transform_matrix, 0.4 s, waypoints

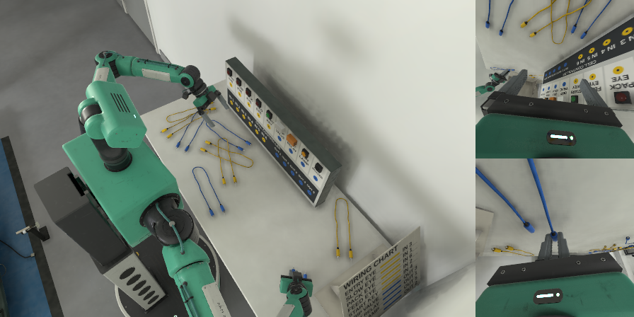R 366 -504 843, 48 43 -76, -67 74 0, 12. L 534 158 1068, 22 -60 -77, 94 34 0, 110. Base. Camera -26 -627 2127, 37 43 -82, 77 -64 0
right matrix: -0.568 -0.670 0.478 0.366 -0.511 0.742 0.434 -0.504 -0.645 0.002 -0.764 0.843; gripper: 0.012
left matrix: -0.262 0.940 0.218 0.534 0.720 0.341 -0.604 0.158 -0.642 -0.002 -0.766 1.068; gripper: 0.110
base: 0.000 0.000 0.000

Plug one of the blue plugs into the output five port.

right matrix: -0.631 -0.571 0.526 0.393 -0.435 0.821 0.369 -0.470 -0.643 0.004 -0.766 0.869; gripper: 0.000
left matrix: -0.263 0.940 0.218 0.534 0.719 0.341 -0.605 0.158 -0.643 -0.003 -0.766 1.067
